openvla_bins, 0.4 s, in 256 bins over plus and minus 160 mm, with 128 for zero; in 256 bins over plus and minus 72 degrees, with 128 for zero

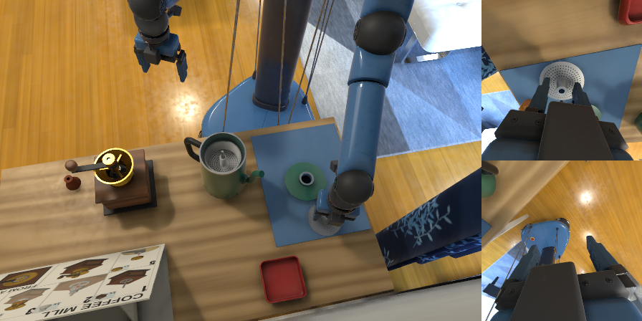R -201 -238 952, -3 42 91, -96 -26 9, 94. L 226 147 941, -3 42 91, -98 -17 5, 46. Base. Camera 1739, 2 -42 -91

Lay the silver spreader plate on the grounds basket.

128 128 128 128 128 128 255 128 130 130 128 128 128 16 128 128 128
